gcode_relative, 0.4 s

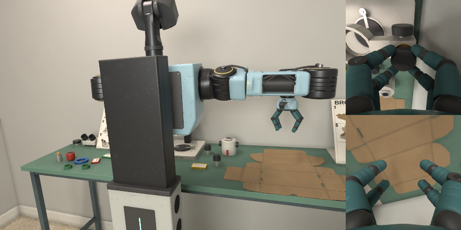R 379 -462 959, 0 0 -100, 34 94 0, 50, tips 19 -33 131, 19 33 131, -19 33 131, -19 -32 131. L 584 50 973, 3 0 -100, 100 -3 3, 21, tips 19 19 131, 19 -19 131, -19 -15 131, -19 15 131. Base. Camera -751 -347 1262, 92 33 -20, 32 -94 -7

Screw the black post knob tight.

T1 G91 G1 X0.0 Y0.0 Z0.0 A0.0 B0.0 C0.0 S49.5
T2 G91 G1 X-0.9 Y-0.2 Z0.5 A-1.8 B-3.9 C14.9 S37.8
T2 M100 (thumb) 0.9 10.5 -0.3
T2 M100 (index) 0.0 -7.4 0.2
T2 M100 (middle) 0.0 -12.7 0.0
T2 M100 (ring) 0.0 14.1 -0.2
